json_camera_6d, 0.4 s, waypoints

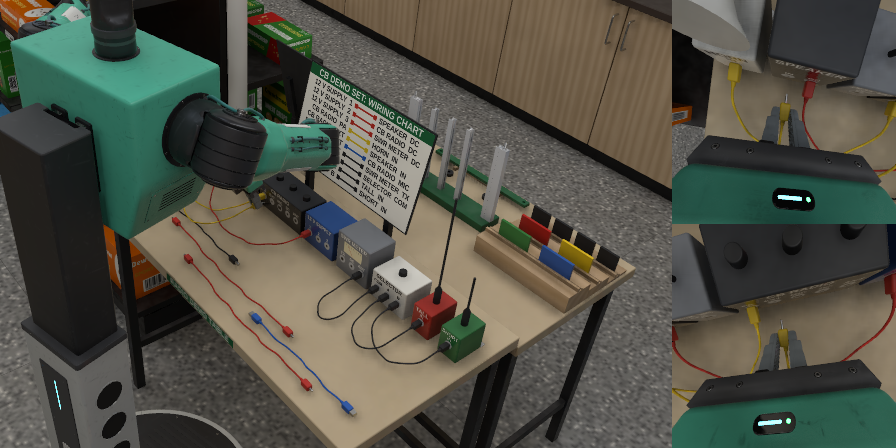R -221 -60 2155, 21 64 74, 61 51 -61, 14. L -362 -170 2283, 19 62 76, 67 48 -56, 14. Base. Camera 1335, 7 -79 -60
{"right": {"position": [-0.221, -0.060, 2.155], "rotation": [0.765, -0.579, 0.281, 0.609, 0.510, -0.607], "gripper": 0.014}, "left": {"position": [-0.362, -0.170, 2.283], "rotation": [0.713, -0.620, 0.327, 0.675, 0.480, -0.561], "gripper": 0.014}, "base": [0.000, 0.000, 0.000]}

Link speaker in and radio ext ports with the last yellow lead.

{"right": {"position": [-0.218, -0.057, 2.172], "rotation": [0.743, -0.597, 0.303, 0.639, 0.498, -0.586], "gripper": 0.000}, "left": {"position": [-0.356, -0.164, 2.295], "rotation": [0.739, -0.599, 0.308, 0.644, 0.493, -0.584], "gripper": 0.000}, "base": [0.000, 0.000, 0.001]}
